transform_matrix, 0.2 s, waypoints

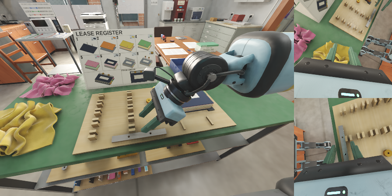R 404 -20 97, -4 62 -79, 100 6 -1, 45. L 476 397 222, 21 -57 -79, -93 -36 1, 36. Base. Head -7 44. Camera 233 -9 365, 71 -8 -70, -11 -99 0
right matrix: -0.040 0.998 -0.042 0.404 0.786 0.057 0.615 -0.020 0.616 -0.008 -0.787 0.097; gripper: 0.045
left matrix: 0.291 -0.933 0.212 0.476 -0.736 -0.360 -0.573 0.397 0.611 0.011 -0.792 0.222; gripper: 0.036
base: 0.000 0.000 0.000
head: -0.114 0.770

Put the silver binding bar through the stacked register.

right matrix: -0.040 0.998 -0.042 0.404 0.786 0.057 0.615 -0.019 0.617 -0.008 -0.787 0.087
